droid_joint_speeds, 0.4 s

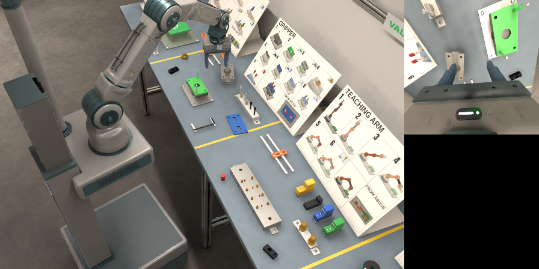R joints 2 38 17 89 -13 55 -45, 618 94 108, 0 1 -100, -90 44 0, 72. Torso joints 526. Base. Camera -222 -993 1160, 39 55 -74, 82 -58 0

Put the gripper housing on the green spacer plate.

[-0.13, 0.45, -0.12, -0.63, 0.01, 0.14, 0.25, 0.34, 0.000, 0.000, 0.000, 0.000]
